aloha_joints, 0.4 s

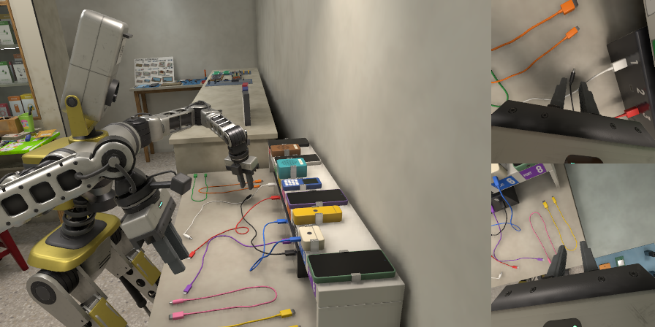R joints 132 74 -110 110 99 -86 23, 437 -343 235, 36 7 -93, 20 -98 0, 27. L joints 90 68 -95 119 75 -93 122, 393 330 58, 8 24 -97, 94 -34 0, 24. Torso joints 332. Base. Camera 687 -812 610, -23 90 -37, 97 23 -6
[1.571, 1.185, -1.662, 2.076, 1.307, -1.630, 2.123, 0.22, 2.299, 1.300, -1.917, 1.915, 1.723, -1.500, 0.408, 0.24, 0.332, 0.000, 0.000, 0.000]

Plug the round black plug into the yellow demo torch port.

[1.565, 1.195, -1.665, 2.076, 1.297, -1.622, 2.114, 0.22, 2.299, 1.299, -1.917, 1.916, 1.722, -1.500, 0.408, 0.24, 0.332, 0.000, 0.000, 0.000]
